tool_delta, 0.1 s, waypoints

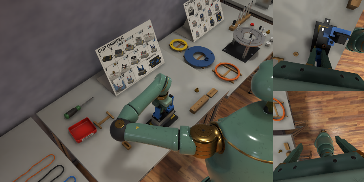R 756 952 880, 0 100 -1, 82 0 -57, 110. L 113 1068 781, 1 100 3, 71 2 -70, 17. Base. Camera 1184, 0 76 65, 100 0 0

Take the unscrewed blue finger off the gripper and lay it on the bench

R500500500 L500500498499498501483 B500500500
